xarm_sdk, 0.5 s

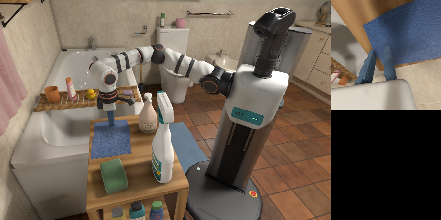R 372 -478 816, 0 0 -100, 73 68 0, 27. Camera 834 7 1334, -73 -38 -57, -49 87 5
arm.set_servo_cartesian([371.6, -477.9, 815.8, -180.0, 0.2, 133.0])
arm.set_gripper_position(239)

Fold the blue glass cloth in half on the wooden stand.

arm.set_servo_cartesian([372.2, -478.4, 813.5, -179.9, 0.2, 133.0])
